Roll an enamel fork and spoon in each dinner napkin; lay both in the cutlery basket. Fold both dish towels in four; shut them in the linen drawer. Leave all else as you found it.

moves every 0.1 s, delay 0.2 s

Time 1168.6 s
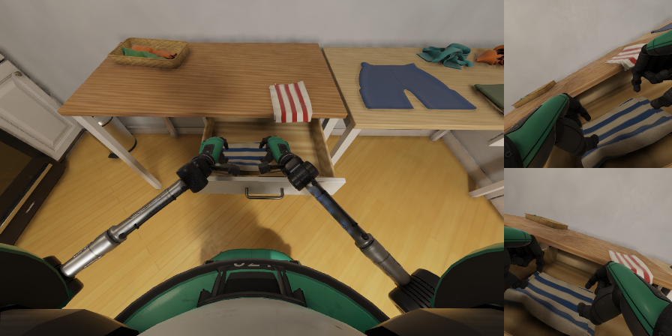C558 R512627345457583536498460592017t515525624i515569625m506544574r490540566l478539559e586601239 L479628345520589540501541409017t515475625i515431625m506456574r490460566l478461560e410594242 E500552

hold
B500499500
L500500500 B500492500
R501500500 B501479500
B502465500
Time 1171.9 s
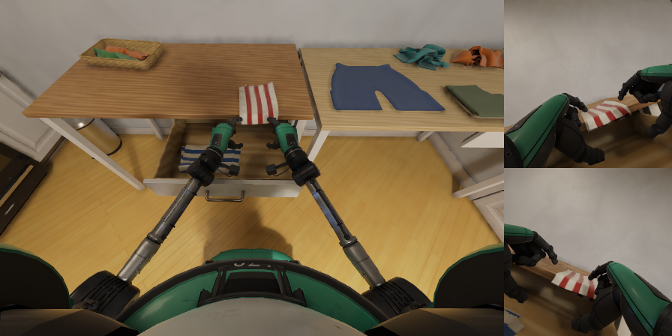C558 R519618363460560569498424564054t515500624i515593626m506544574r490540566l478539559e573605236 L493617362547556568501577436053t515500625i515407625m506456574r490460566l478461560e434604237 E500552

R505499514508501500500 L510499515508502498500
hold
R500499500
hold
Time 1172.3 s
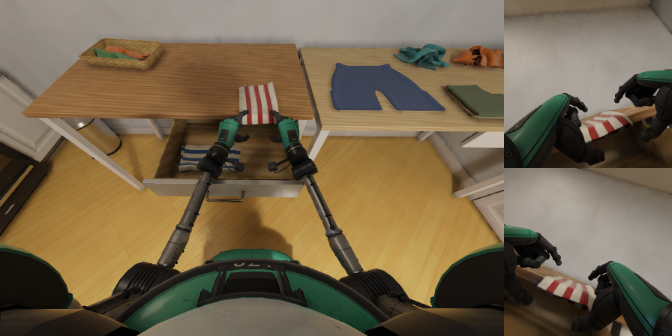C559 R522618370461550578499415553054t515500624i515593626m506544574r490540566l478539559e562605240 L498617370552545573501585447053t515500625i515407625m506456574r490460566l478461560e454605242 E500552

R500499501t500497500i500504500 Lt500503500i500497500
R500498504t500491499i500509499 L501499504500499500500t500508500i500492500
R500497507t500488498i500511498 L502497509500498500500t500512498i500488498
R500496509 L502496511500498501500e501498510
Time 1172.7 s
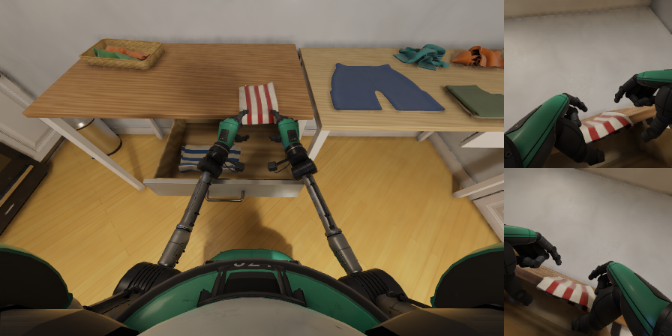C558 R522617371461549578499415553057t515498624i515596626m506544574r490540566l478539559e562606241 L498617370552545573501585447056t515502625i515405625m506456574r490460566l478461560e454605243 E500552

R500496510 L501497510500498502500e498498509
R499496511t500499500 L501498509500498502500i500497499e499498508
R499497510 L501498510500498501500e502498508
R499499510 L500499511500498501500e502498510
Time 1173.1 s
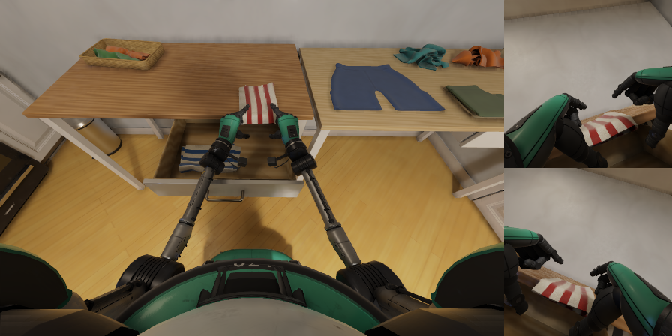C558 R522616375461549578499415553072t515488623i515605624m506544574r490540566l478539559e562605244 L498616374549546574501585447070t515512623i515398625m506456574r490460566l478461560e455604246 E500552

R499502511 L500502511e503498511
R499503512 L500504511500499501500e504497511
R500503512 L501505511e505496511
R500503511 L501504511500499501500e505496512
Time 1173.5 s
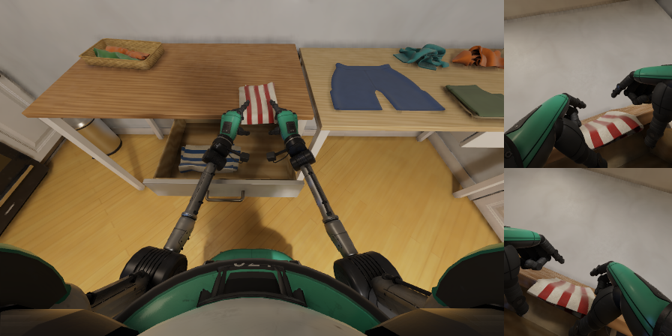C558 R521616379461549578499415553072t515488623i515605624m506544574r490540566l478539559e561604248 L498616379547546575501585447071t515512623i515395624m506456574r490460566l478461560e456603250 E500552

R500504511 L502504511e505496512
R500503512 L501504512500498501500e504495512
R500503512 L501504512e503495513
R500502512 L500502512e502494513
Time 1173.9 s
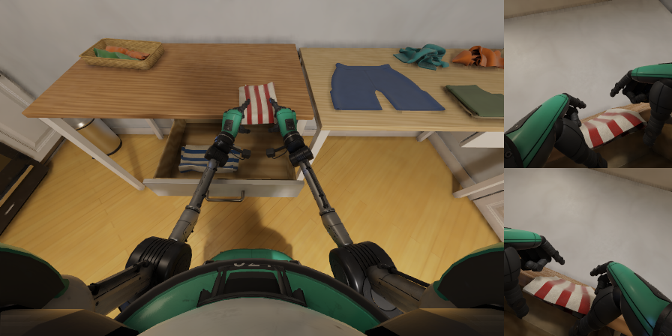C558 R521617384461549578499415553072t515488623i515605624m506544574r490540566l478539559e560603253 L499618383546547576501585447072t515512623i515395624m506456574r490460566l478461560e458602255 E500552

R500501512 L500500513e501494514
R500499513 L500499513e500494515
R500500513 L500500513e499493515
R500499512 L499500513e499492516
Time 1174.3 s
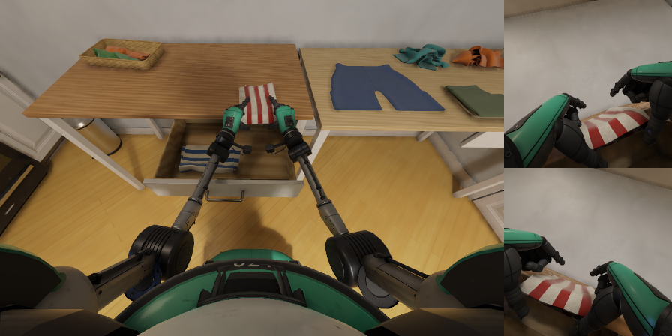C558 R521618389461549578499415553072t515488623i515605624m506544574r490540566l478539559e558601259 L499619389544547576501585447072t515512623i515395624m506456574r490460566l478461560e459599260 E500552

R500499512 L499499513e500492516
R500499512 L499500513e500492516
R500500512 L500500512e500492514
R500499508 Le500495509
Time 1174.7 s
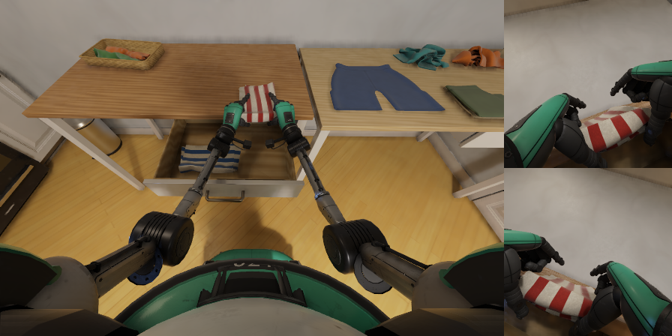C558 R521618395461549578499415553072t515488623i515605624m506544574r490540566l478539559e557599264 L498619394544547576501585447072t515512623i515395624m506456574r490460566l478461560e458596267 E500552

L500499502
L500500500
Rt499505502
Rt499506502 Lt500499501
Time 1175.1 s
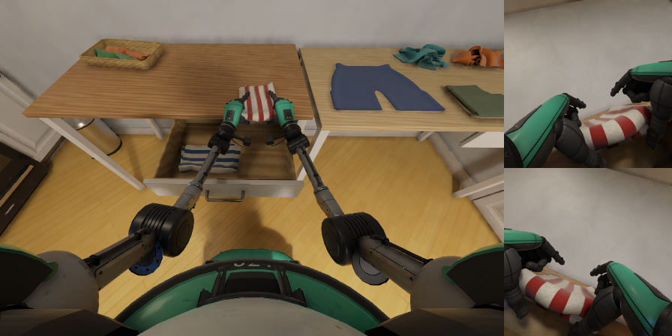C558 R521618397461550578499416554075t516484622i515605624m506544574r490540566l478539559e556597268 L498619397544547576501585447072t515513622i515395624m506456574r490460566l478461560e458594270 E500552

Rt499507502
Rt499508503
Rt498509503 Lt500498501
Rt498510503 Lt500497501
Rt498510503
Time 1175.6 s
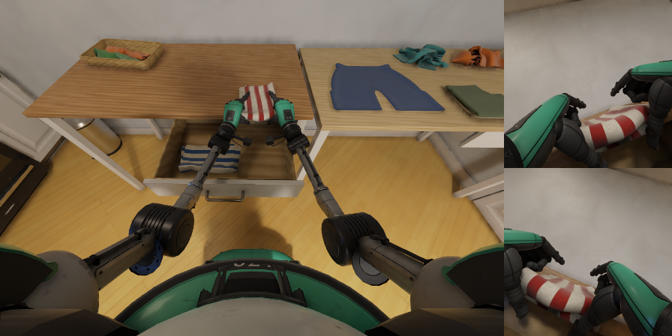C558 R521618397461550578499416554076t516483621i515605624m506544574r490540566l478539559e556597268 L498619397544547576501585447073t515514622i515395624m506456574r490460566l478461560e458594271 E500552

Rt498510503 Lt500496501
hold
Rt498510503 Lt500495502
hold
Rt498511503 Lt500494502
hold
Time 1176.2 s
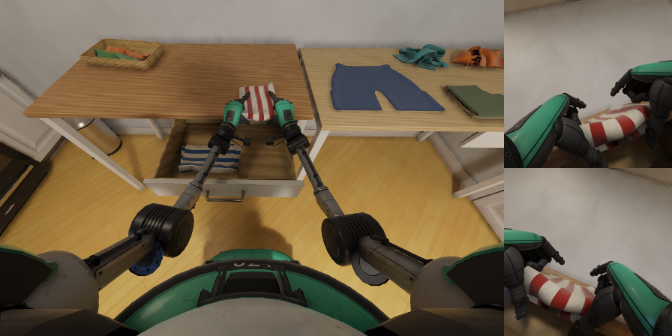C558 R521619397461550577499416554074t515486622i515605624m506544574r490540566l478539559e556597268 L498619397544547576501585447073t515514622i515395624m506456574r490460566l478461560e458594270 E500552

Rt498512503
Lt499494502
hold
Lt499493503
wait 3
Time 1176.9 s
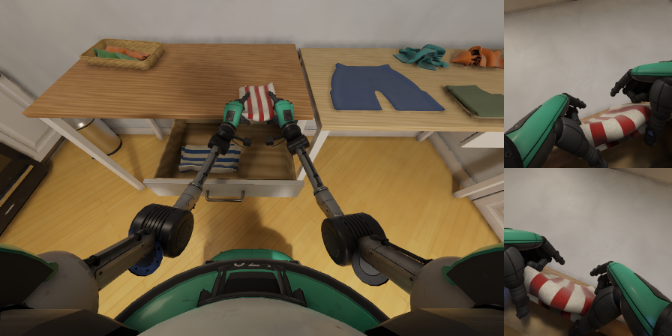C558 R521619397462550577499416554072t515488623i515605624m506544574r490540566l478539559e556597268 L498620397544548576501585447072t515513623i515395624m506456574r490460566l478461560e458594270 E500552

hold
Rt498511503 Lt499497501
hold
hold
Lt499496501
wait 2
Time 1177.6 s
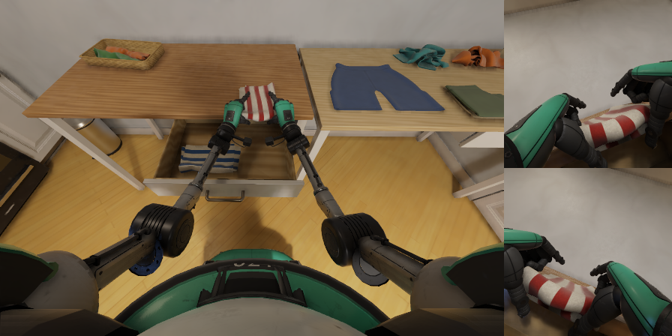C558 R521619397461550577499416554073t515487623i515605624m506544574r490540566l478539559e556597268 L498619397544547576501585447071t515512623i515395624m506456574r490460566l478461560e458594270 E500552

Rt498513503
hold
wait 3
Lt499497501
R500497502t499508502i500489502 Lt499495501i500505501
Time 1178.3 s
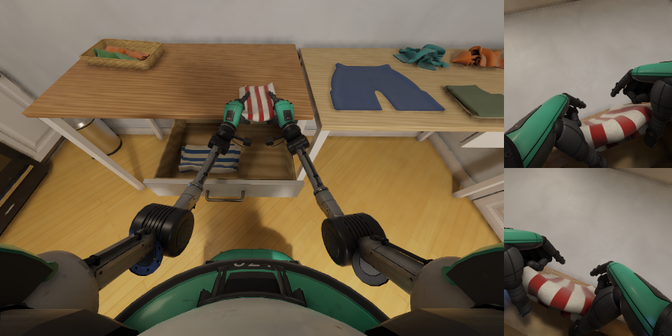C558 R521619397462550577499416554071t515488623i515605624m506544574r490540566l478539559e556597267 L498619397544547576501585447071t515512623i515395624m506456574r490460566l478461560e458594270 E500552

R500499501t499505502 L500500500i500510501
R500501501 L501502499t500492502i500503501
R500502500t500508502i500498501e503499502 L501502498t500487503i500505501m500500498r500499498l500500498e497501499
R500502501t499515503i500494501m500500498r500500498l501500499e504499502 L500502498t500493501i500501500m499500500r500499500l501500500e496502499
R500501501t499505502i500499500m500499500r499500500l501500500 Lt500495500m500500501r500500501e497501500
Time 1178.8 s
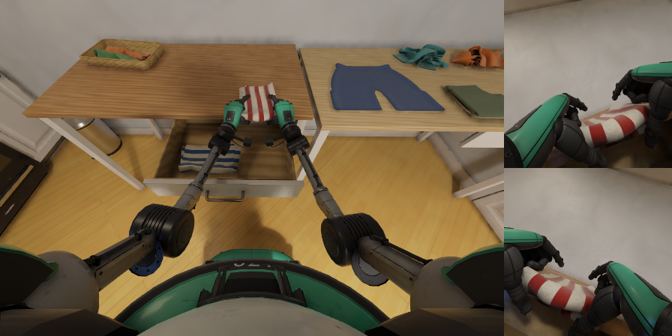C558 R521620397461550578499416554067t516487623i515595626m506544574r490540566l478539559e556597268 L499620396544547576501585447064t515508624i515402626m506456574r490460566l478461560e458594270 E500552

Rt499510503i500493500m500500499r500500499l501500499 Lt500502500i500501499l500500501
Rt499502501i500504499m500500501r500500501l500500501 Li500501499
Rt499506502i500500499 Lt500494501i500502501m500500499r500500499
Rt499513502i501494500m500500498r500500498l500500499 Lt500499500i499500500m500500499r500500499
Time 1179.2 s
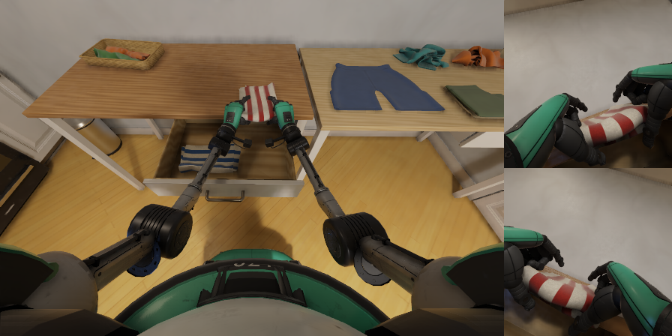C558 R521620396461550577499416554061t516491624i515590626m506543573r490540565l479539559e557597268 L498620396544547576501585447060t515506625i515406626m506456575r490460566l479461560e457595270 E500552

Rt499503501i500501500m500500501r500500501l500499500 Lt500497500i500501500
Rt499510502i500495501m500500499r500500499l500500499 Lt499497499
Rt499516502i500489500m500500497r500501498l500500498 Lm500500501
Rt499507502i500495500m501500500r499500500l501500500 Lt499496500r500500501
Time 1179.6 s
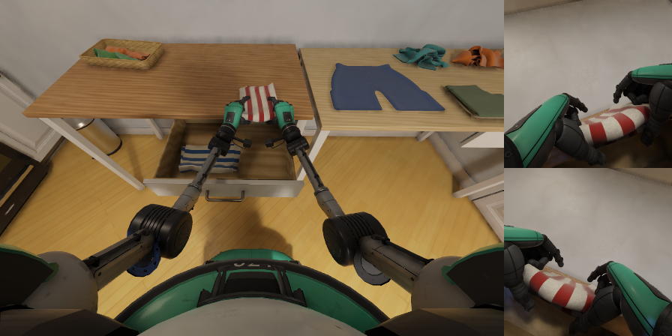C558 R521620396461550578499416554059t516492624i515589626m506543573r490540565l479539559e557597268 L498620396544547576501585447058t516505625i515407626m506456574r490460566l478461560e457595270 E500552

Rt499512502i500493499m500500498r500500498l501500499 Lt500494501i500506500m500500499r500500499l501500499
Rt499505499i500513499m500500503r500500502l500500502 Lt500487501i500514500m500500497r500500497l501500497
Rt499508499r500500502 Lt500495500i500501500m500501500r500499500l501500500
Rt498508498r500500502 Lt500500499i500493500m500500501r500500501l500500501
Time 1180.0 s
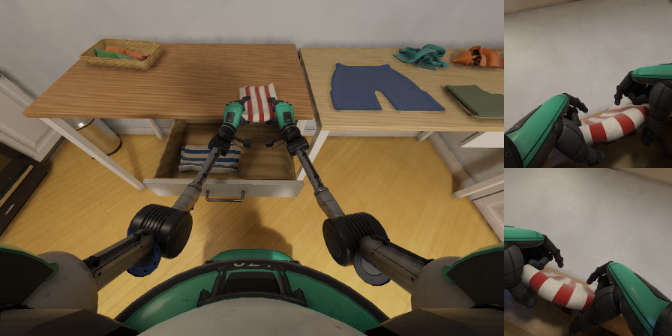C558 R521621396461550578499416554053t516494625i515581626m506544572r490540564l479539558e557597268 L498620396544547576501585447052t515501624i515410626m506456574r490460565l479461559e457595270 E500552

Rt498508499i500503500 Lm500500502r500500502
Lt499501500i500496499
Rt497506500
hold
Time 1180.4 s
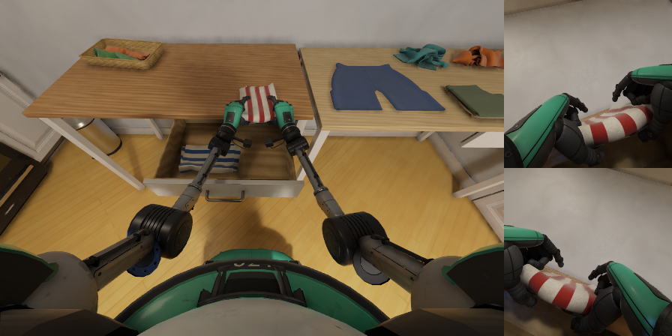C558 R521621396461550578499416554054t516500623i515593625m506544574r490540566l478539560e556597268 L498620396544547576501585447054t516500624i515407626m506456574r490460566l479461560e457595270 E500552

Lt499499501
R501496501 Lt499498501
R501494501t497504501 L500498500
R501492501 L500496500
R501492500 L500495499t500497500
R501493498 L500495497e494502497
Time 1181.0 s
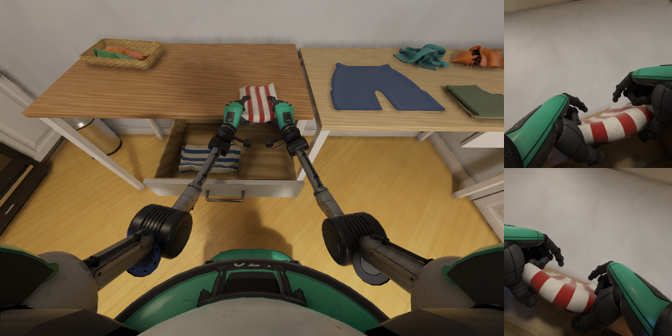C558 R521621396461550578499416554053t516500624i515593626m506544574r490540566l478539560e556597267 L498620396544547576501585447055t514502624i515407625m506456574r490460566l479461560e457595270 E500552

R500493496t498509501 L501496496t501496500e493503496
R500493496t498510501 L501496495e494504496
R500493496t499511501 L500495495t501494501e495504495
R500493496 L500494495e495503495
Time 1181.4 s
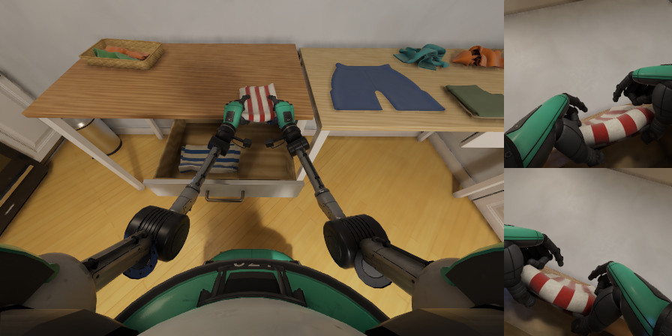C558 R521619395462550578499416554057t514497624i515593626m506544574r490540566l478539560e557598266 L498619395544547576501585447056t514502624i515407625m506456574r490460566l479461560e456595268 E500552

R500492495 L500494495t501494501e495503495
R500491494t501511501 L500493494t501493501e495503495
R500489495t502512502 L500492495t502492501e495503495
R500489496t503514502 L500492496t501491501e495502497
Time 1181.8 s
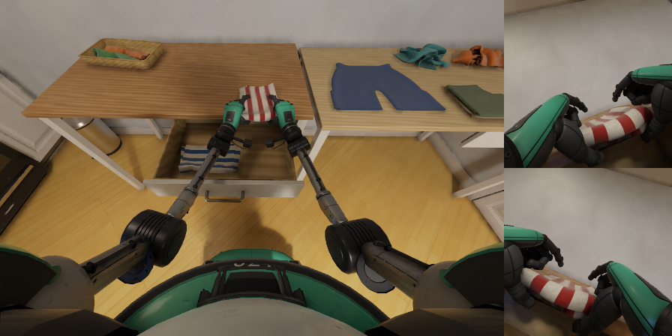C559 R521618394462550578499415553056t512497624i515593626m506544574r490540566l478539560e558599264 L499618393544547576501585447056t514503624i515407625m506456574r490460566l479461560e454597266 E500552

R501493498 L500494497
R500496499 L500496499t500497500
R500495499t500508500 L500495500t500503499
R500494500t500507500 L500493500t499505499
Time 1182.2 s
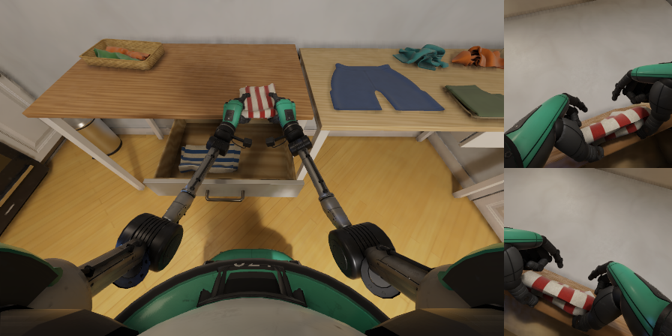C558 R521614392461549578499415553051t515503625i515593626m506544574r490540566l478539560e560600263 L499614392544547576501585447048t516495625i515407625m506456574r490460566l479461560e452598265 E500552

R500494500t500505500 L500492499t499505499
R500494500t499504500 L500493499t499503500
R501497500t499503500 L500495500t500501500
Rt499501500
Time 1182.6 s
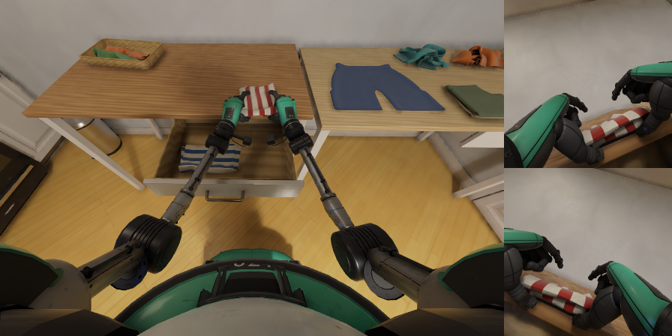C558 R521611392461549578499415553048t516505625i515593626m506544574r490540566l478539560e561600262 L499612392544547576501585447052t515499624i515407625m506456574r490460566l479461560e451598264 E500552

Rt498500500
Rt498499500
Rt498498500
Rt499498500
Rt499497499
Rt500500499i500498500
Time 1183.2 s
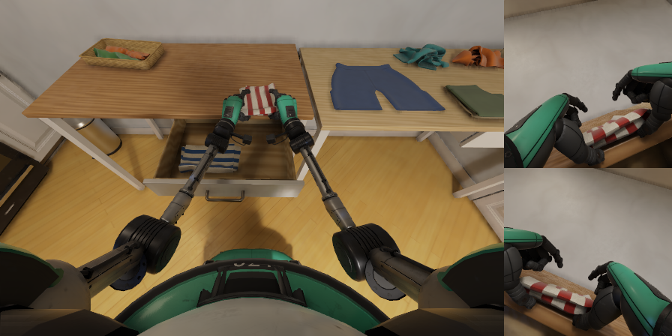C558 R521610392461550578499415553050t515503625i515593626m506544574r490540566l478539560e562600262 L499611392544547576501585447053t515500624i515407625m506456574r490460566l479461560e451598264 E500552

R499499500t500502500i500496500 L500501499
Rt501505500i500496500 L500503499
R500501499498500500500t501505500i500496500
R501504497496500500500t500499500i499496500 L500501500
R501505496495500500500t500498500i500496500 L500501500
R500506496495500500500i500496500
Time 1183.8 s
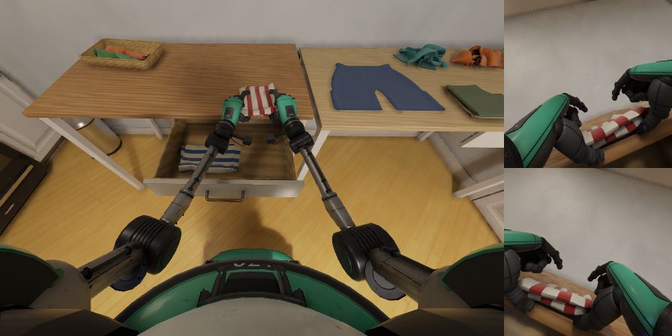C558 R521611392461550577499416554045t515506624i515589626m506544574r490540566l478539560e562600262 L499612391544547576501585447053t515500624i515407625m506456574r490460566l479461560e451598264 E500552

R500505496495500500500i500496500
R500505496494500500500i500496500 L500500499
R500505496494500500500i500496500
R500505496495500500500i500495500
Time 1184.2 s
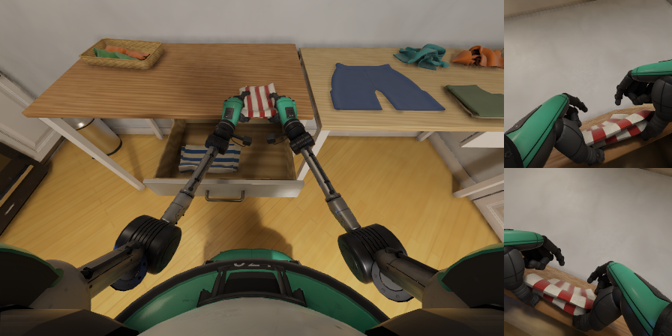C558 R521613390462556574499420560045t515504624i515584626m506544574r490540566l478539560e566600261 L499612391544547576501585447053t515500624i515407625m506456574r490460566l479461560e451598264 E500552

R500505496495500500500i500495500 L500500500
R500505496495500500500i500495500 L500501500
Ri500495500
Ri500494500
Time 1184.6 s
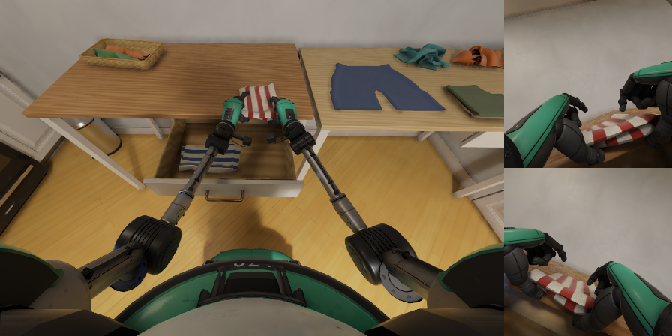C558 R521616388462561569499425566042t515504624i515578626m506544574r490540566l478539560e570600261 L499612391544547576501585447053t515500624i515407625m506456574r490460566l479461560e451598264 E500552

Ri500494500
Ri500494500
Ri500494500
Ri500494500
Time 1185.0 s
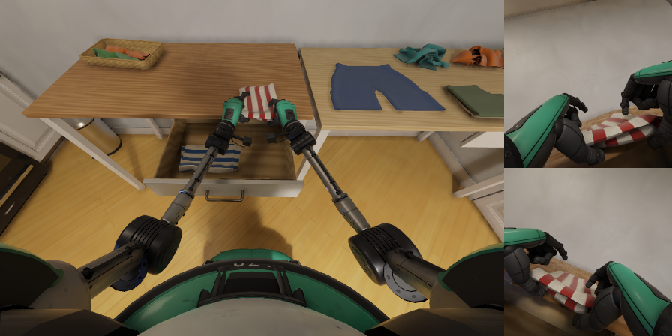C558 R521616388462563567499427568039t515504624i515572626m506544574r490540566l478539560e571599261 L499613391544547576501585447053t515500624i515407625m506456574r490460566l479461560e451598264 E500552

Ri500494500
Ri500494500
R500500500499500500500i500494500
Ri501494500
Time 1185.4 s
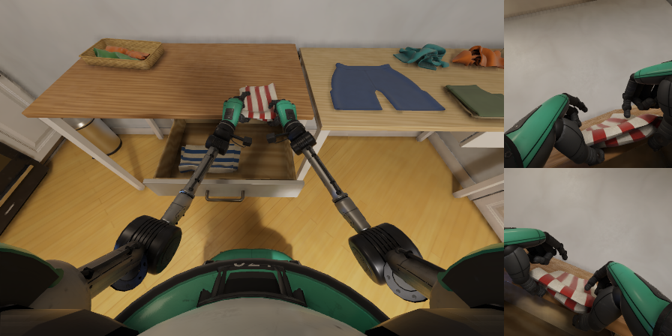C558 R521616388462563567499427568035t515504624i515565626m506544574r490540566l478539560e571599261 L499613391544547576501585447053t515500624i515407625m506456574r490460566l479461560e451598264 E500552

Ri501493500
Ri501493500
Ri501493499
Ri501493498
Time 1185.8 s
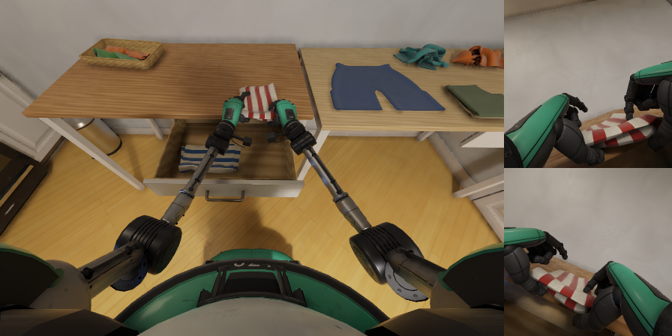C558 R521617388462564567499427569031t515504624i516557626m506544574r490540566l478539560e571599261 L499613391544547576501585447053t515500624i515407625m506456574r490460566l479461560e451598264 E500552

Rt500503500i500497499
Rt500510500i501494498m500500499r500500499l501500499
Rt501516499i502489495m500500497r500500497l501500497
Rt501520498i503483493
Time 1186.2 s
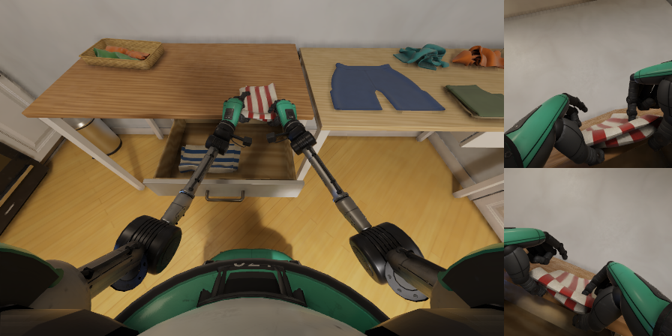C558 R521616388462564567499427569027t515505624i517550625m506544574r490540566l478539560e571599261 L499613391544547576501585447053t515500624i515407625m506456574r490460566l479461560e451598264 E500552

Rt501517498i503486494m500500497r500500497
Rt500512498m500500497r500500497l501500498
Rt501514498m500500497l501501498
Rm500500497r500500497l501501498
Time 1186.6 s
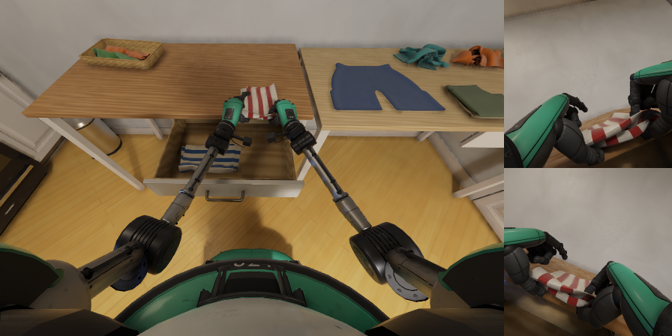C558 R521616388462564567499427568006t516520624i519539621m506544571r490540563l479539557e571599261 L499613391544547576501585447053t515500624i515407625m506456574r490460566l479461560e451598264 E500552

Rt501515497m500500497r500500497l500500498
Rt501515497i502491495m500500497l500500498
Rm500500497r500501497l500500498
Rm500500497l500501498
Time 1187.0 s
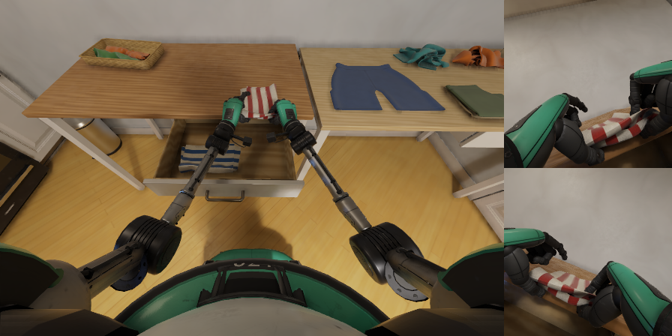C558 R521616388462563567499427568005t516522624i519540622m506544567r490540560l479540554e571599261 L499613391544547576501585447053t515500624i515407625m506456574r490460566l479461560e451598264 E500552

Rm500501498
Rt500514497m500501498r499501499l500501499
R500499499l500501499
R500497497r500501499
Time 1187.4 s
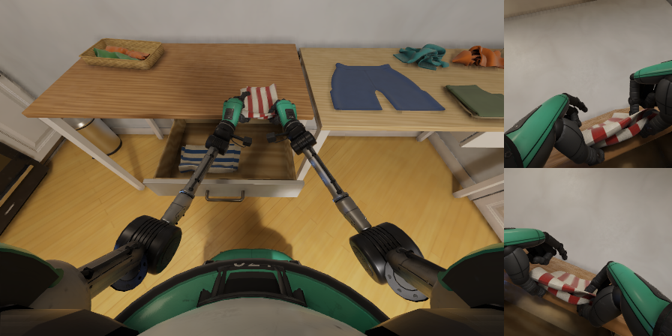C558 R521616388462564567499427568004t516523624i518541622m506544564r490541557l479541552e571599261 L499613391544547576501585447053t515500624i515407625m506456574r490460566l479461560e451598264 E500552

R499495495t501514497r500502499
R499494494
R500493495
R500493495
